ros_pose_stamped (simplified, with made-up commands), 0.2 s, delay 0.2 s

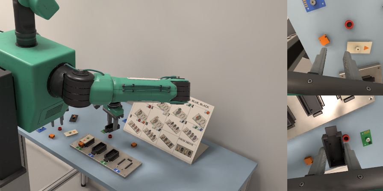R 432 -119 94, 1 1 -100, 23 97 1, 35. L 276 110 82, 0 0 -100, 89 -45 1, 34. Base. Camera -720 -1057 1126, 72 48 -49, 59 -80 8
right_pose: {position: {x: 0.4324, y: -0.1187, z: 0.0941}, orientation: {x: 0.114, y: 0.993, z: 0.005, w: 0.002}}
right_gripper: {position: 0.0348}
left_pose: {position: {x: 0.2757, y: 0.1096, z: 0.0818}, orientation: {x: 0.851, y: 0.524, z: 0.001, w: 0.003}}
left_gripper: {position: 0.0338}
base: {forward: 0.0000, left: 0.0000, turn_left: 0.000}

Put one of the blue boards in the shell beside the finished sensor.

right_pose: {position: {x: 0.3673, y: -0.2209, z: 0.0927}, orientation: {x: 0.050, y: 0.999, z: 0.002, w: -0.002}}
right_gripper: {position: 0.0248}
left_pose: {position: {x: 0.2586, y: 0.1983, z: 0.0761}, orientation: {x: 0.730, y: 0.684, z: 0.001, w: 0.002}}
base: {forward: 0.0000, left: 0.0001, turn_left: 0.000}
